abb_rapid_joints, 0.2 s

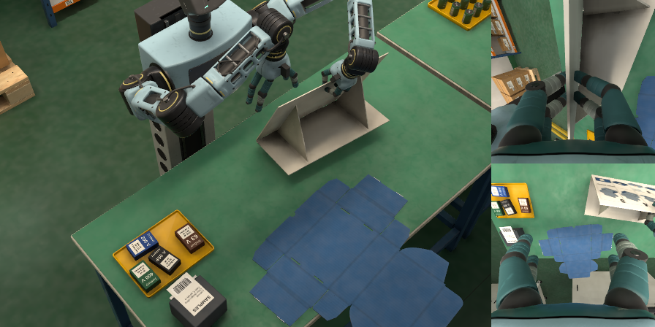R joints 119 11 -69 86 119 -115 -3, 348 8 1281, 0 0 -100, 0 100 0, 112, tips 19 -66 131, 19 66 131, -19 66 131, -19 -66 131. L joints -36 120 38 117 -52 102 35, 309 295 1083, -50 6 -87, 86 -12 -50, 0, tips 19 6 130, 19 -6 131, -19 -6 131, -19 6 131. Torso joints 732. Base. Camera 1193 -799 2500, -46 39 -80, 66 76 -1
T_ROB_R: MoveAbsJ [118.6,10.6,-69.4,85.6,119.0,-115.2,-3.1], vmax, fine, tool0;
T_ROB_R: g_MoveTo 111.7;
T_ROB_R: Set_thumb [18.6,-65.9,131.2];
T_ROB_R: Set_index [18.6,65.7,131.2];
T_ROB_R: Set_middle [-18.6,65.7,131.2];
T_ROB_R: Set_ring [-18.6,-65.7,131.2];
T_ROB_L: MoveAbsJ [-35.9,120.2,37.5,116.6,-51.8,101.9,34.9], vmax, fine, tool0;
T_ROB_L: g_MoveTo 0.0;
T_ROB_L: Set_thumb [18.6,6.2,129.6];
T_ROB_L: Set_index [18.6,-6.0,130.7];
T_ROB_L: Set_middle [-18.6,-6.3,130.9];
T_ROB_L: Set_ring [-18.6,6.0,130.8];
Set_torso [732.4];
Set_base [0.0,0.0,0.0];

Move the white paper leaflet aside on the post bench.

T_ROB_R: MoveAbsJ [118.6,10.7,-69.4,85.7,119.1,-115.3,-3.1], vmax, fine, tool0;
T_ROB_L: MoveAbsJ [-34.7,117.4,35.5,114.0,-57.6,106.4,25.7], vmax, fine, tool0;
T_ROB_L: Set_thumb [18.6,-14.8,116.6];
T_ROB_L: Set_index [18.6,29.7,102.6];
T_ROB_L: Set_middle [-18.6,29.7,102.7];
T_ROB_L: Set_ring [-18.6,-29.6,103.0];
Set_base [-0.1,-0.1,0.0];
